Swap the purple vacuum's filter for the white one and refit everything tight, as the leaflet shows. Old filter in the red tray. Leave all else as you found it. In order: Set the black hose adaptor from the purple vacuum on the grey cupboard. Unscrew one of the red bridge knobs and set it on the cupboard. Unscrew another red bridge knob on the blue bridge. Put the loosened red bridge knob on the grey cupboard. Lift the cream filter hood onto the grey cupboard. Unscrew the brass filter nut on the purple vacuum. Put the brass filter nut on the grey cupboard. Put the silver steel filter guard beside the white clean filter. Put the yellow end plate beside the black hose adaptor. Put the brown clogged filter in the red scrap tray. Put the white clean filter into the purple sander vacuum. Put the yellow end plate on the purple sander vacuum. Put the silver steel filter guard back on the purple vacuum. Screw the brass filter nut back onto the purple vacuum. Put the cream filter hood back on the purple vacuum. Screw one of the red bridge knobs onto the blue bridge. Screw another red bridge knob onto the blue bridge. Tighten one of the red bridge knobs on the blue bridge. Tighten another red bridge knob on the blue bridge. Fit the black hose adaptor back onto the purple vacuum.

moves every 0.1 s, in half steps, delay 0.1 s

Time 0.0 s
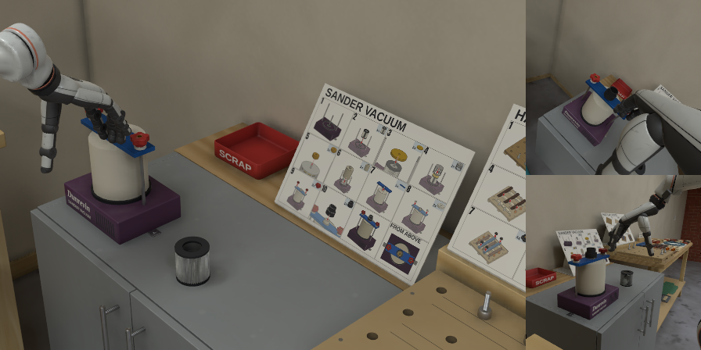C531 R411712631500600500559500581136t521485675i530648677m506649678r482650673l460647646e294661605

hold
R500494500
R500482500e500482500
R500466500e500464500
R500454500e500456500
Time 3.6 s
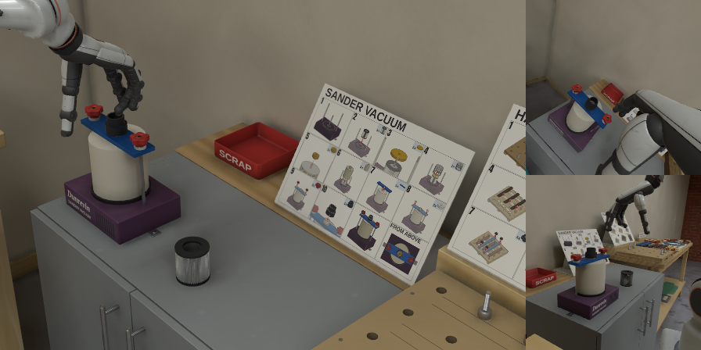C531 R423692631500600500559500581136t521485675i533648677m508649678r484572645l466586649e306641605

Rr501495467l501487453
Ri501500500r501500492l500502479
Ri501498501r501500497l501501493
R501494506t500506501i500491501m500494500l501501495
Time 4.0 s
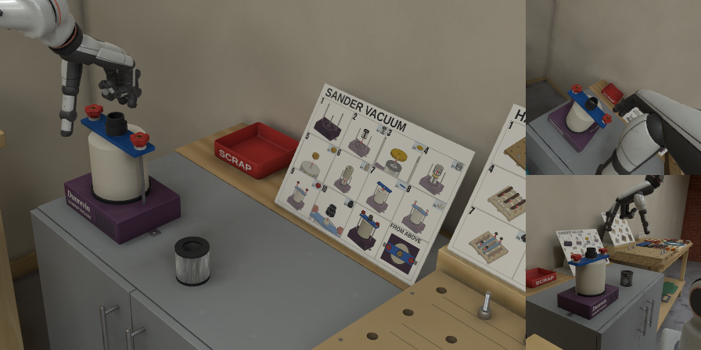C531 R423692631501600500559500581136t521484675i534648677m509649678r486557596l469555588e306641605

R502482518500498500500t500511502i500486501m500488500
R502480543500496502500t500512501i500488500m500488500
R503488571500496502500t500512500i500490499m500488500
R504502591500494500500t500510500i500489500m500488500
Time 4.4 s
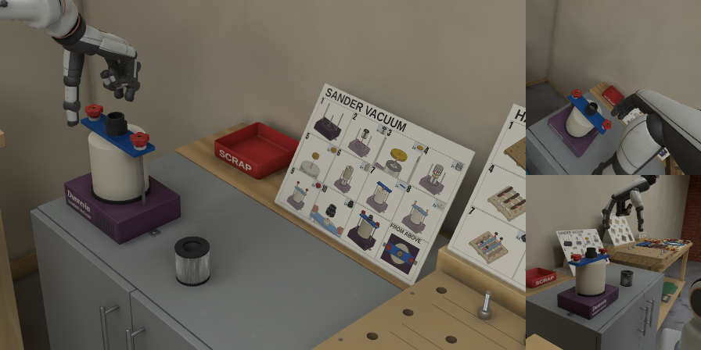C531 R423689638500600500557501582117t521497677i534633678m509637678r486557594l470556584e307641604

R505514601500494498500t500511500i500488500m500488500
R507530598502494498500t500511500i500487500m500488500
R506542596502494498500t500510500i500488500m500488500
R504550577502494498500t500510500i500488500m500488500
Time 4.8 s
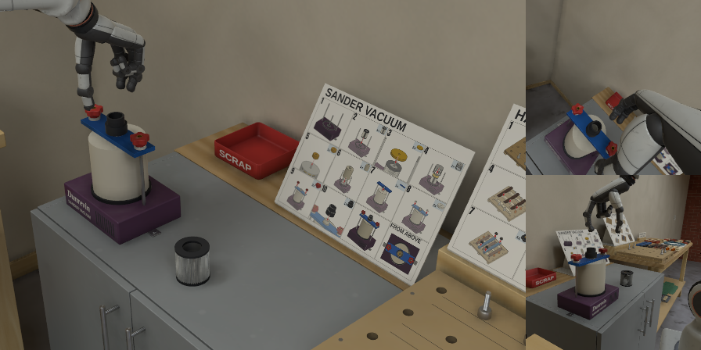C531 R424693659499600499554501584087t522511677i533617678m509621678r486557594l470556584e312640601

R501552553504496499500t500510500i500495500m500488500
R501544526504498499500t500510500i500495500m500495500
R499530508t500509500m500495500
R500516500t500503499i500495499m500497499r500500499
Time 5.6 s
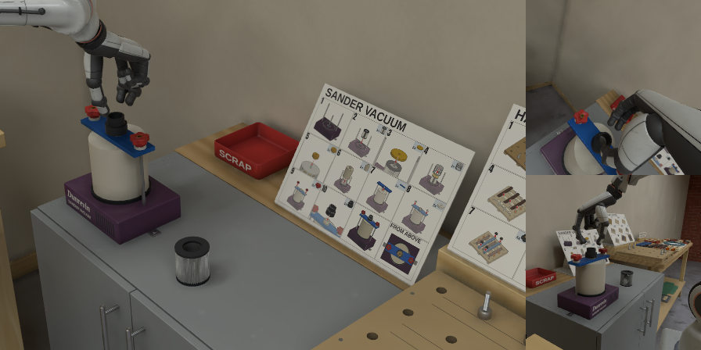C531 R425704669500600500551500586049t522532676i533602677m509603677r486557592l470556583e316639601

hold
hold
hold
hold
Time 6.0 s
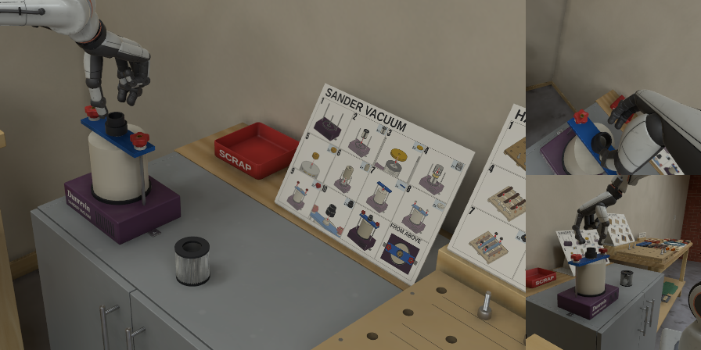C531 R425704669500600500551500586058t521527676i534606678m509606678r486557594l470556585e316639601

R500514500
R500530500
R498544500
R498548500t500503500i500498500m500497500
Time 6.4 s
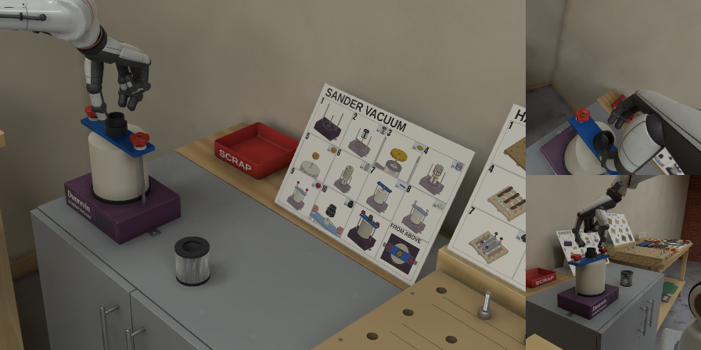C531 R425709669500600500551500586058t521527676i534606678m509606678r486557594l470556585e316639601

R500538500t500505500i500496500m500495500
R500524500t500505500i500496500m500495500
Rt500504500i500496500m500495500
R498502498t500503500i500496500m500495500
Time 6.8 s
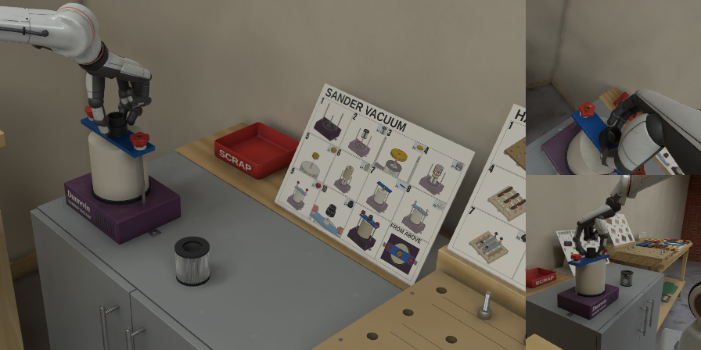C531 R425716669500600500551500586049t521532676i534602678m509601678r486557594l470556585e317639602

Rt500503500i500496500m500495500
Rt500503500i500496500m500495500
Rt500499500i500496500m500499499
Ri500496500m500500499
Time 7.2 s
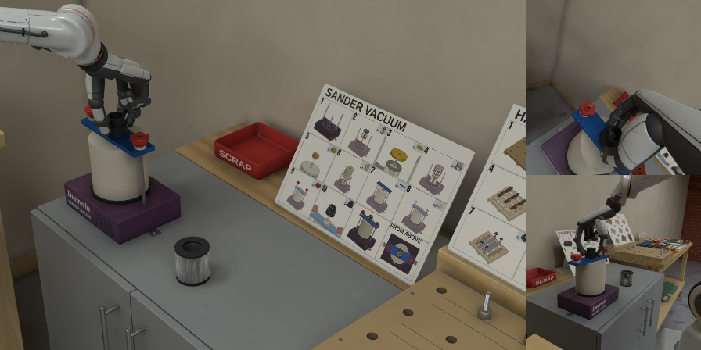C531 R425716669500600500551500586042t521533676i534596678m509597678r486557594l470556585e317639602

R500500500t500500501i500501500m500499499
Rt501516497i499493498m500491498r500500498l500500498
R500496500t503533491i498486496m500484495r500500496l501500496
R500486500t504544485i497479494m499479492r500500496
R500474500r500500496l501501496
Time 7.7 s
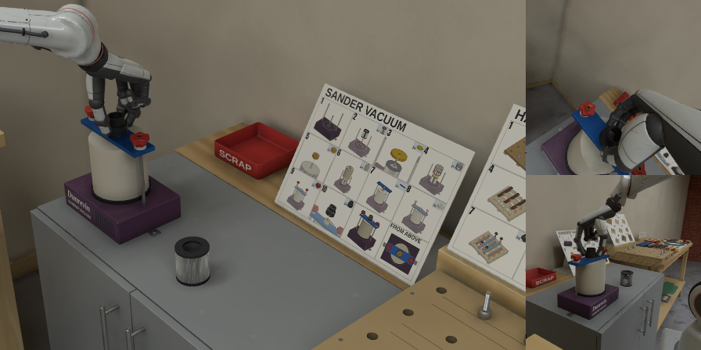C531 R425716669500600500551500586038t521535676i534595677m509595678r486557591l470556583e317639602

R500462500t504543484i497478493m499478491r500500496l501501496
R500458500r500500496
R500468498r500501496l500501497
R503468492r499501496l500501497
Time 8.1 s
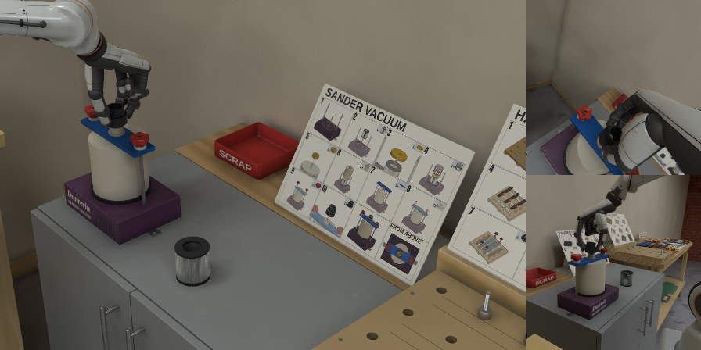C531 R425710669500600500551500586036t521537676i534594678m508594677r486557586l470557578e316639601

R514458472500502500500
R525454449500506500500r499501497l500501497
R536462428500508500500
R544474411500510502500
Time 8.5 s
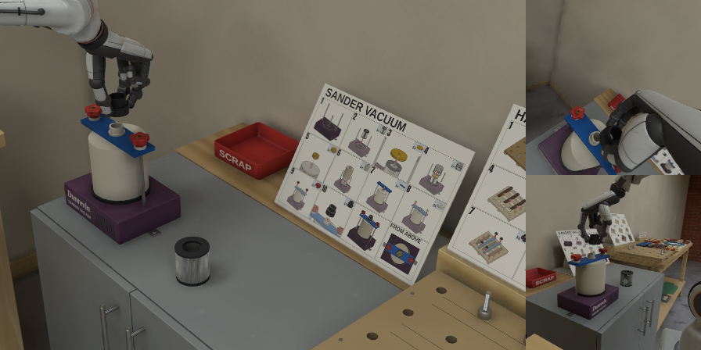C531 R428702663501600500553499585036t521537676i534594678m508594677r486558582l469558574e316639602

R547500405500510502500r500502498l500501499
R547524407498510500500
R541550417498510500500
R533572430498508500500
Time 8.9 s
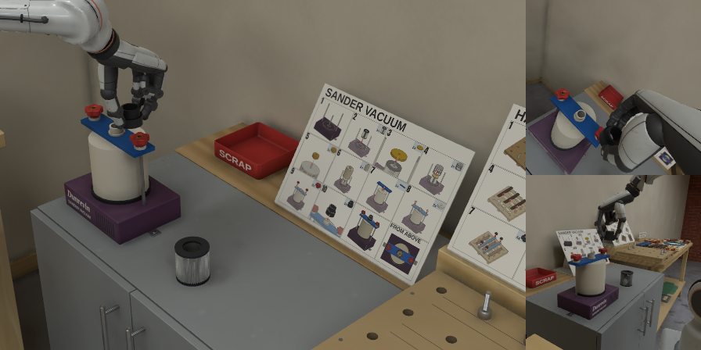C531 R439702642500600501560499580036t521537676i534594678m508594677r486560580l469560573e321639604

R528590441498508500500
R522596455498506500500
R515604466498506500500
R511608475498506500500
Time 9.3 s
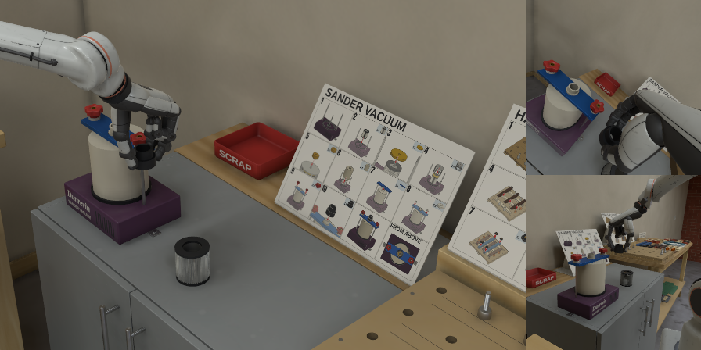C531 R445718631500600501563500577036t521537676i534594678m508594677r486560580l469560572e326639605

R506608483
R504610486498504498500
R501606492498506498500
R499606496
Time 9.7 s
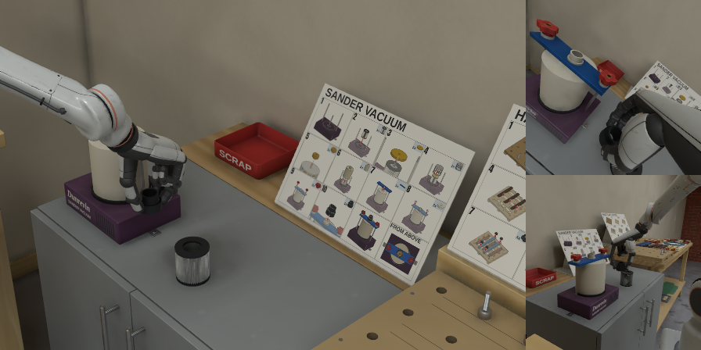C531 R447742626499600501566500575036t521537676i534594678m508594677r486560580l469560572e334639604

R498590500
R498574502
R498550502
R496536501500502498500
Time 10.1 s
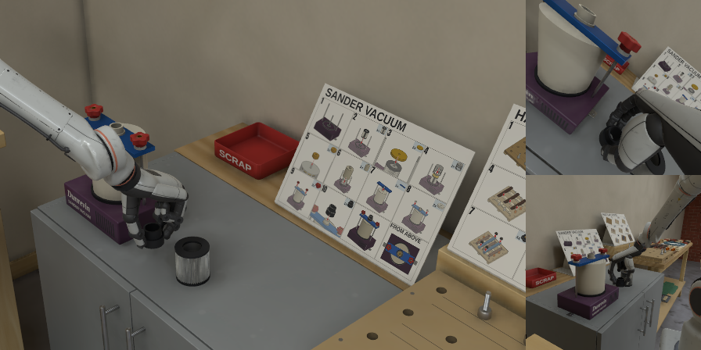C531 R447761626499600500567501574036t521537676i534594678m508594677r486560580l469560572e344641603

R498522502
R498516500
R498510500
R498506500
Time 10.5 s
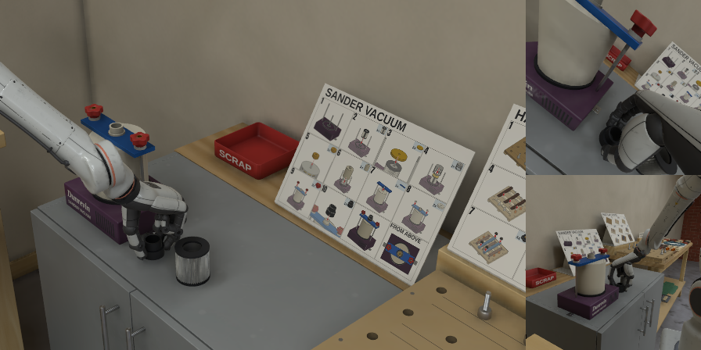C531 R447767626500600500568500573036t521537676i534594678m508594677r486560580l469560572e347641603

hold
R500500502
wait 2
R498502500t503533490i498484496m500483494r500501500
Rt501511498i499494499m500494498
R498500500t500499500i500501500m500501500r500499500
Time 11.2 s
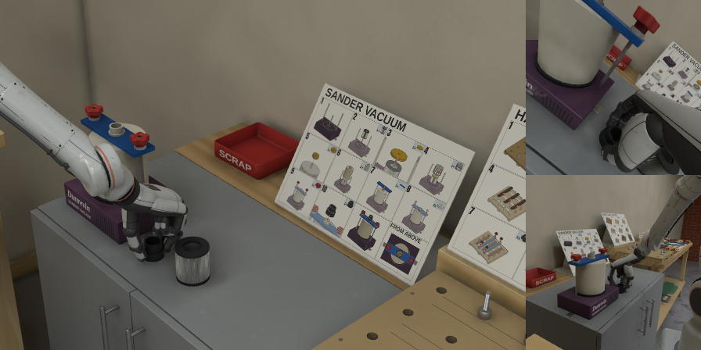C531 R447768626500600500568500573037t521536676i534594678m508594678r486560580l469560572e347642603

R498498500t500499500i500501500m500501500r500499500
R500496500t500499500i500502500m500502500
R500492500t500499500i500502500m500502500
R500478500t500495500i500506500m500505500r500500502l500499502
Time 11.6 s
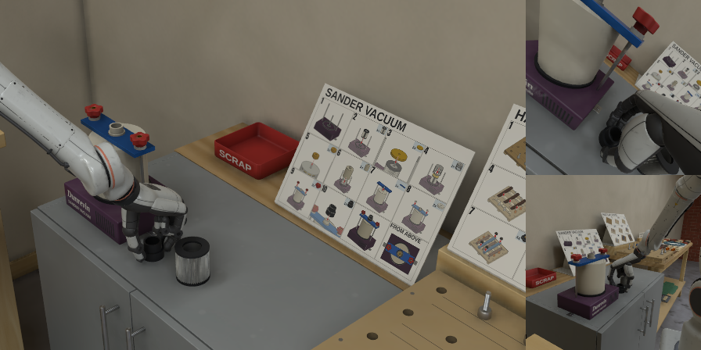C531 R447768626500600500568500573042t521533677i534597678m508597678r486559580l469560572e347642603

R498462500t500492500i500510500m500509500r500497504l500500504
R500436500t500494500i500507500m501508500r500498508l500498505
R500416500r500499506l501497508
R500400502r500500504
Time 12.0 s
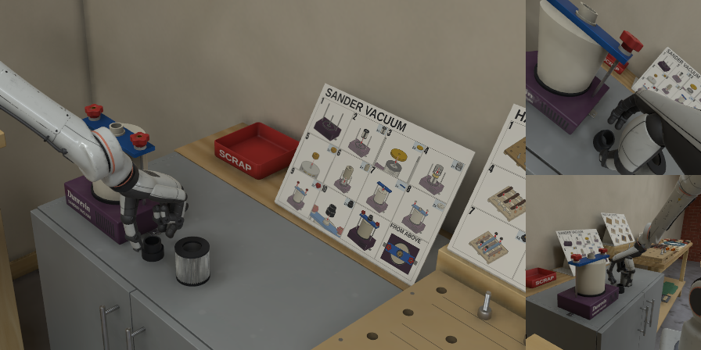C531 R447758626500600500568500573058t521527677i534606678m508605678r486557586l468558577e342640603

R497396504500504502500r500500503l501498504
R497392508500508502500r500500503l501500502
R496390514500510500500t501504500i500497500m500497500r500500505l501500502
R495394524500510500500t501505500i500498500m500498500
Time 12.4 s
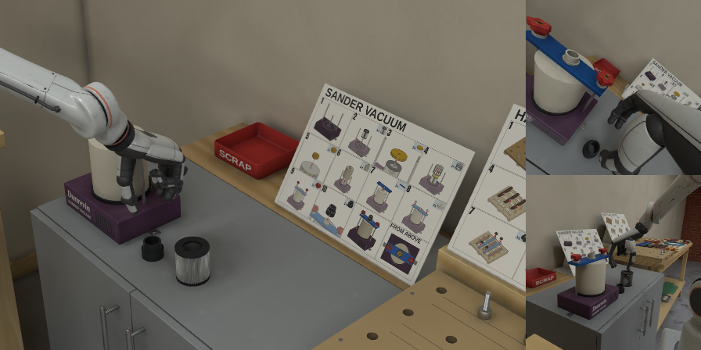C531 R447735627500600500571500571058t521526677i534606678m509606678r486557591l470556583e331639604

R492400531500512502500t502518497i499492499m500492498r500500499l500500499
R490404545500514502500t500503500i500497500m500497500r500500501l500500501
R486410557500516500500t500510498i499494499m500494499r500500499l500500499
R481428570500516500500t499493501i500502500m500501501r500500502l500500501
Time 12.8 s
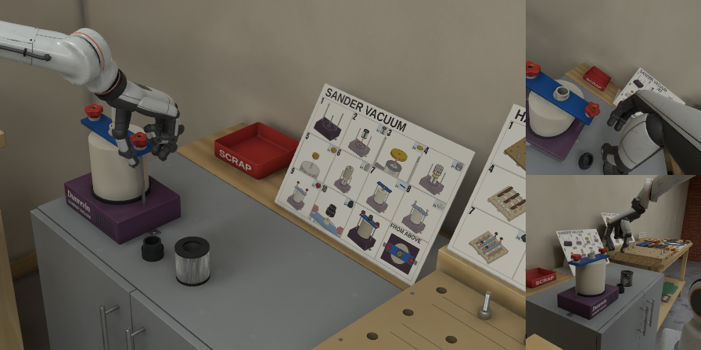C531 R445714635500600500578500563042t522537676i534600678m509600677r486557593l470556584e321639604

R477446580500518500500
R481480570500516500500
R487504555502512500500i500501501
R492518531502508500500
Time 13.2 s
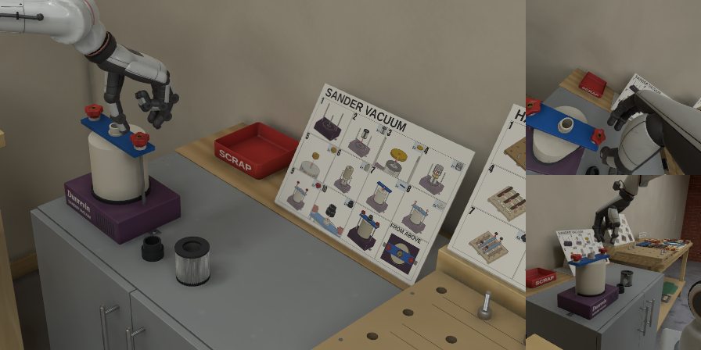C531 R440705650500600499585500553047t521532676i533601677m509601678r486557594l469556584e316639602

R497518510
hold
hold
hold
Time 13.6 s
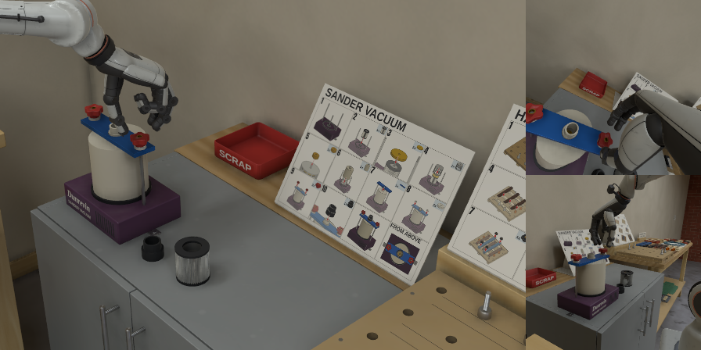C531 R440708653500600500586500551048t521532676i533601678m509601678r486557594l469556584e315639602

R498500500
hold
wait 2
R500514498
R500528498t500502500i500496500m500497500
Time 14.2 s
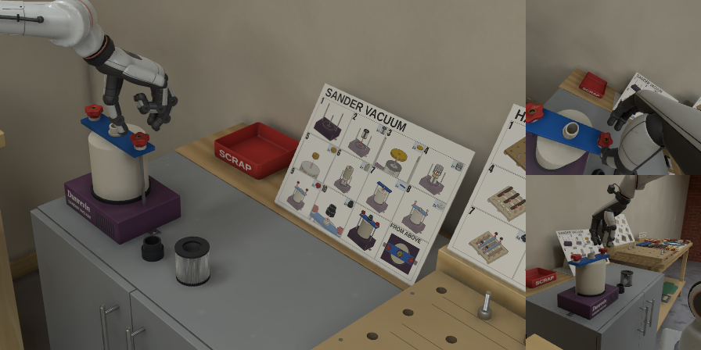C531 R440708653500600500586500551048t521532676i533601678m509601678r486557594l469556584e315639602

R500534500t500505500i500494500m500495500
R500528500i500494500m500495500
R498516500t500504500i500494500m500495500
Rt500498500i500494500m500495500
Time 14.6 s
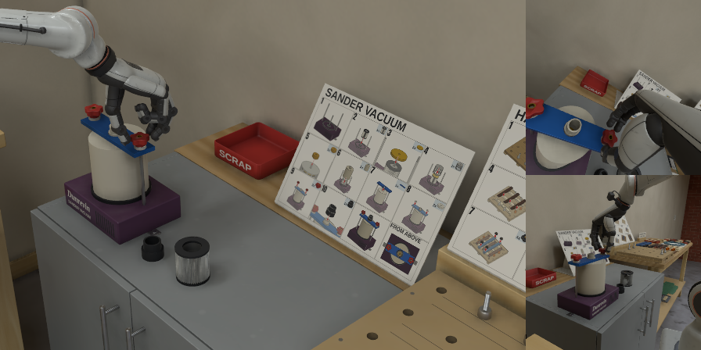C531 R440715653500600500586500551039t521535676i533596678m509596678r486557594l469556584e316639602

R500500500i500494500m500495500
R500500500500496500500i500499499m500499500
R498500498500478502500t501513498i499493498m500495498r499500498l501500499
R498500498500458502500t502526494i498487496m500490496r500500496l501500496
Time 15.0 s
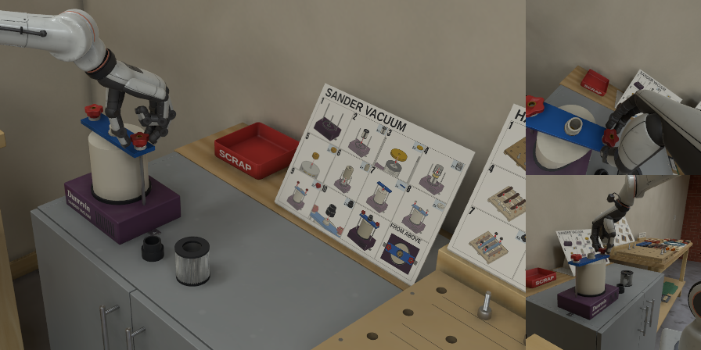C531 R440715653500600500585500552037t521534676i534592679m509592678r486557594l469556584e316639602

R498500500502448500500t503534489i498481494m499485493r500500496
R500498500502442500500t503532490r500500496l501501496
R500498500502438500500t503532490i497481494m499484494r500500496l501501496
R500498500502434500500r500500496
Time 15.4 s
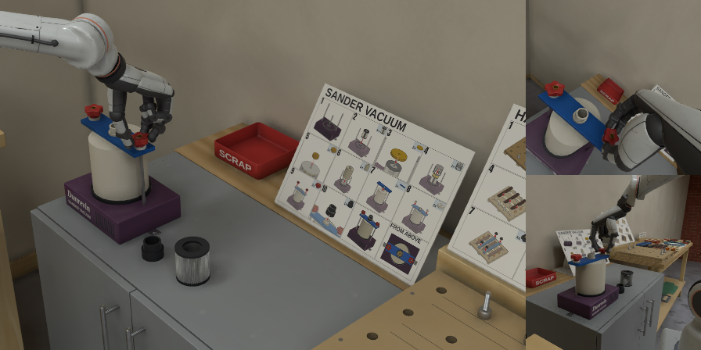C531 R440716652500600500561500579030t522539676i535591678m508591677r486557589l470556580e323639604

R500498500502430502500m500485494r500501496l500501497
R500498500502428502500r500501496l500501497
R502498500502430502500t501526492i498485495m500488495
R500498500500454502500t500510498i499494499m500495499r500500501l500499500
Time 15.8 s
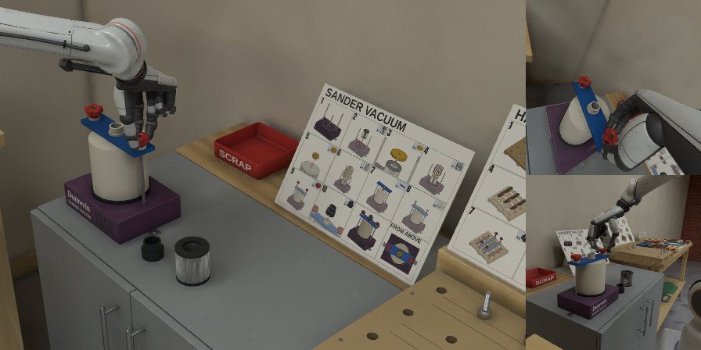C531 R440715652501600500514500599030t522539676i534590678m508590677r486557584l470558576e338640606

R500496500t499500500i500501500m500501500r500499503l500499502
R500498502t499499500m500501500
R499500504500500502500t499499500i500501500m500502500l501500501
R499502510t499499500i499502500m500502500
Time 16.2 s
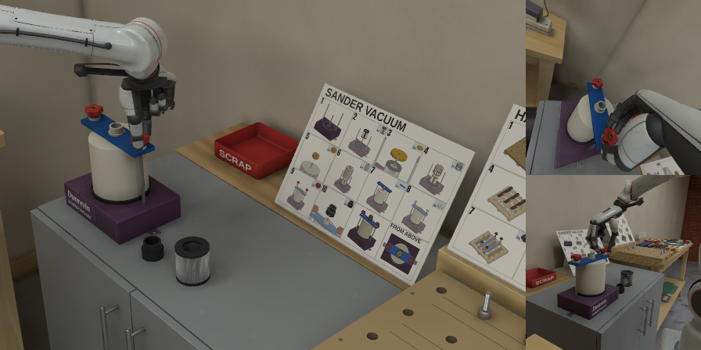C531 R440715653501600500494500600034t523536676i534592678m508591678r487556586l470557577e345641607

R500502516t499496500i499506500m500506500r500500501l501500501
R515500526500504500500t499495500i500508500m500508500r500500503l500499502
R530502536500506500500t498498499m500507500l499500504
R524502548502506500500r499500503l499500504
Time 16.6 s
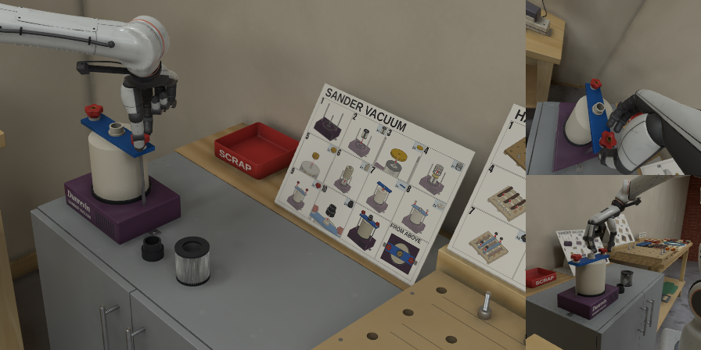C531 R441715656500600499495501600050t523526677i534598678m508597678r487556587l470557578e347642608

R507502553502508500500t498508499r499500503l500500502
R484500548502508498500t502512499r500500503l501500502
R465498538502508498500t507513500r500500503l501500502
R454498512500510500500t511509500r500501502
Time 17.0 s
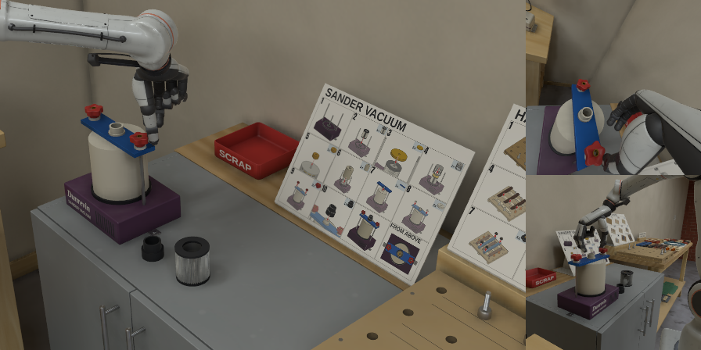C531 R444716665500600500499500600054t512526676i534601678m508601678r486556591l469556582e349642610

R452500484500512500500t513503501r500501502l500499502
R467500459502510500500t510495502
R487502446502510500500t506490502
R515504448500510500500t500487502
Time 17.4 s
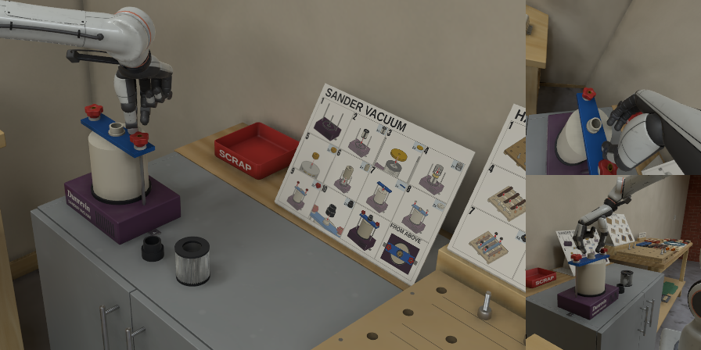C531 R435715663500600500506500600037t528542675i534601678m508601678r486557594l469556585e338640607

R534504456500508500500t495485502
R547502482500506500500t491488502
R552504507498506500500t489492501
R538504533498506500500t488502500
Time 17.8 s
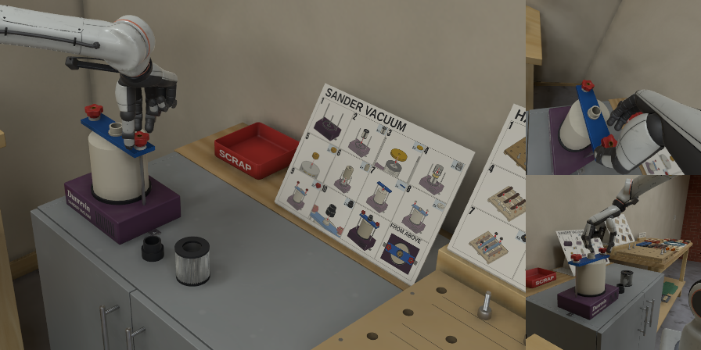C531 R442715657500600501512499599059t530520678i534601678m508601678r486557594l469555585e344641607

R520502549500508498500t489509499
R493500552500508498500t494514499
R470500542500508498500t502517499
R457500519502510498500t508514499
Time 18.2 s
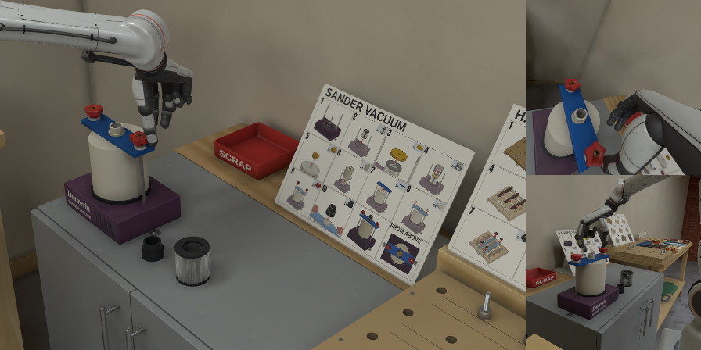C531 R446716664500600499516501599058t510521676i534601678m508601678r486557594l469555585e346641609

R450500493502510500500t514509500
R460502466502510500500t514498501
R477502448502510500500t512489503
R504504442500510500500t506483504
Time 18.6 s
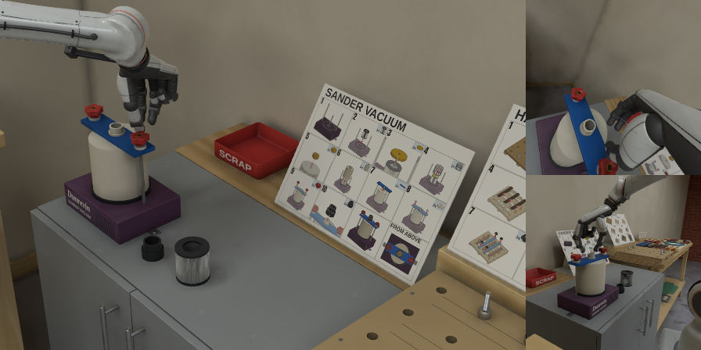C531 R438715665500600500521500598033t521547673i534601678m508601678r486557594l469555585e337640607

R525506447500510500500t498480504
R544504472500508500500t492482503
R551506493498506500500t490487502
R537506507t489498500
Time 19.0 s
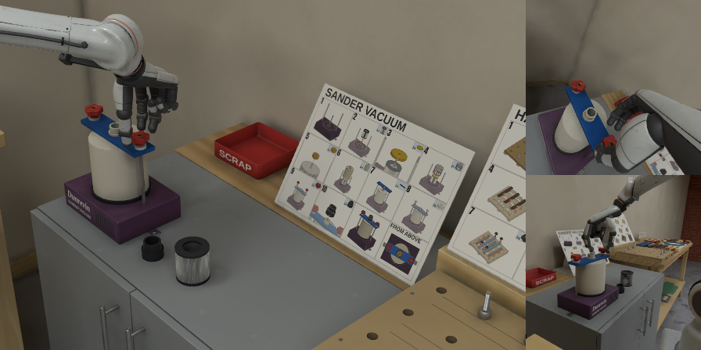C531 R441715656500600501529499596056t533524677i534601678m508601678r486557594l469555585e336640606

Rt489506499
R502498502500500498500t491509499
R498498500t494511499
R500498502t498511499
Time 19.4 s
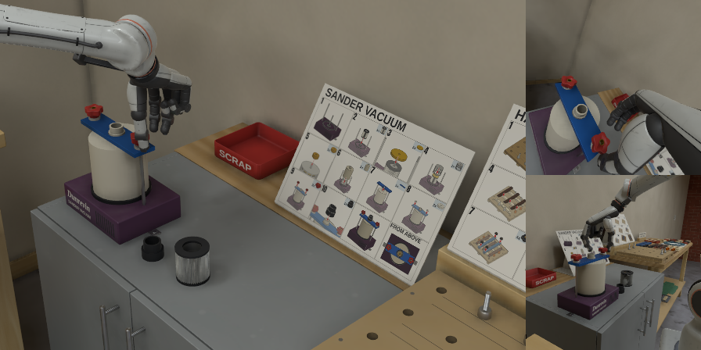C531 R446716657499600500530500595059t519520677i534601678m508601678r486557594l469555585e341640607

R506498519500504500500t500511499
R513500538500506500500t503510499
R502500547500508500500t505510499
R482500546500508500500t508509499
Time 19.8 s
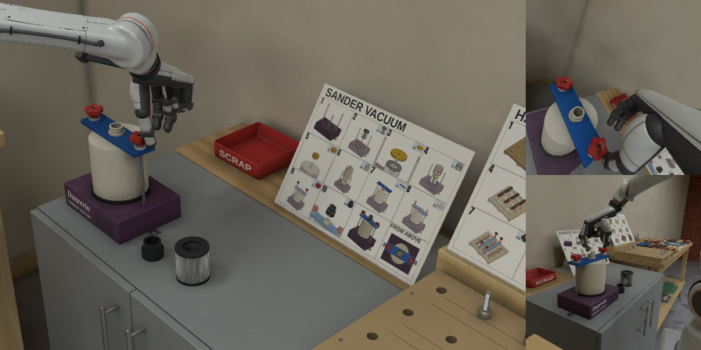C531 R448716660500600500532500595053t513527676i534601678m508601678r486557594l469555585e342640608

R462498525500508498500t510505500
R451500502500510498500t511499501
R455500476502510500500t509493502
R468502453502508500500t506488502
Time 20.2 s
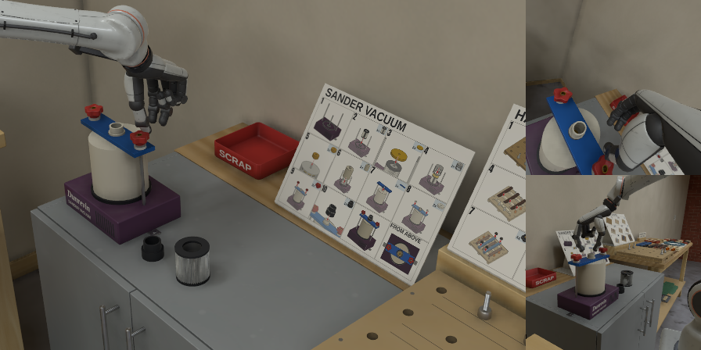C531 R442715667500600499537500593036t521543674i534601678m508601678r486557594l469555585e336639608

R495502445500508500500t500486502
R517502448500508500500t495485502
R537502467500508500500t491487501
R550504488498506500500t489494501
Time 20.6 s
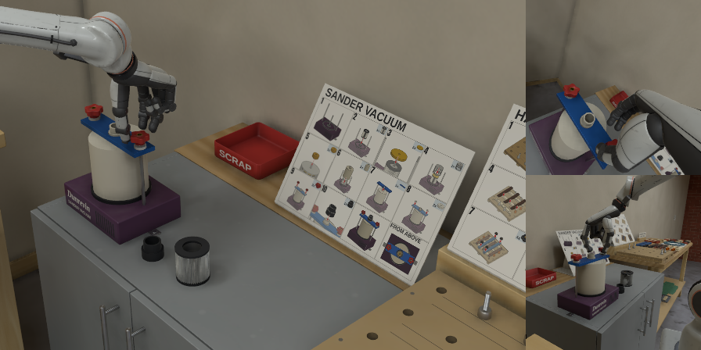C531 R439715658500600501543499590050t533530676i534601678m508601678r486557594l469555585e330639606

R551504515498506500500t489501500
R537502537500508500500t492508499
R512502548500508500500t498511499
R489500549500508498500t504511500
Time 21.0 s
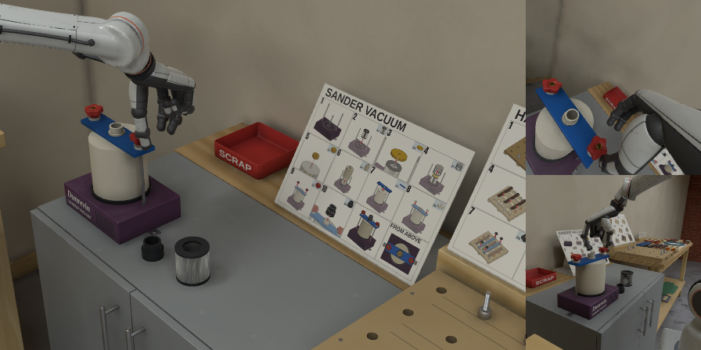C531 R450715660499600500548501588058t512521676i534601678m508601678r486557594l469555585e339640608

R466502532t509508500
R448502509t511503501
R448502481t511495502
R461504459t507487503
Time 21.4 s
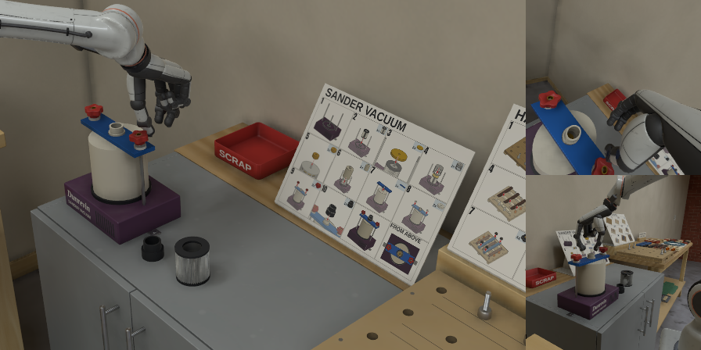C531 R444715666500600499550500587037t518543674i534601678m508601678r486557594l469555585e334639607

R484504441t501484503
R504502438t495494502i500497500m501498500
R508496453t493505500i500494500m501495500
R500492472500500502500t493504499i500494500m500495500
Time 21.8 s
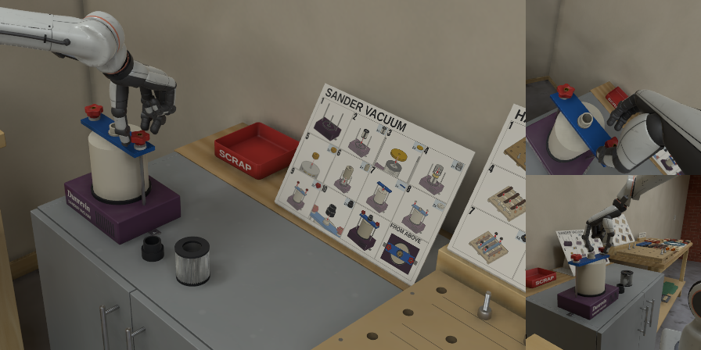C531 R440715656501600500551499586051t528528678i534600678m509600678r486557594l469555585e327639605

R496492487i500493500m500495500
Ri500494500m500495500
Ri500493500m500495500
Ri500493500m500495500
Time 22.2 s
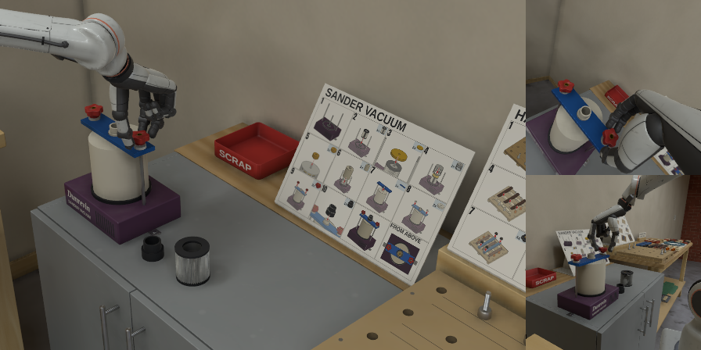C531 R440714652500600500551500586039t521532677i534591679m509594678r486557594l469555585e326639605

Rt500502500i499497499m500499500
Rt500507499i499497498m500498499r500500498l501500498
Rt501511498i499495498m500497498r500500496l501501496
R498498498t501512498i499493498m500495498r500500496
